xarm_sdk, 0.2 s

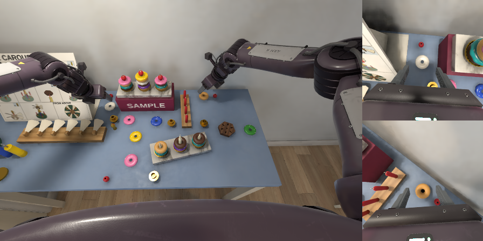R 698 -144 71, 31 28 -91, 67 -74 0, 68. L 618 346 93, 42 -1 -91, -2 -100 0, 70. Base. Head -2 56. Camera 128 -1 632, 55 -2 -83, -4 -100 0
right.set_servo_cartesian([697.9, -144.5, 70.8, 179.9, -25.0, 42.3])
right.set_gripper_position(525)
left.set_servo_cartesian([618.2, 345.9, 92.7, 179.8, -24.8, -1.0])
left.set_gripper_position(540)
base.move(0.0, 0.0, 0.0)
head.move(-2.1, 56.1)

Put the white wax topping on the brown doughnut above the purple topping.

right.set_servo_cartesian([698.0, -144.3, 70.7, 179.9, -25.0, 42.3])
left.set_servo_cartesian([621.3, 345.6, 88.4, 179.8, -25.2, -1.4])
base.move(0.0, 0.1, 0.0)
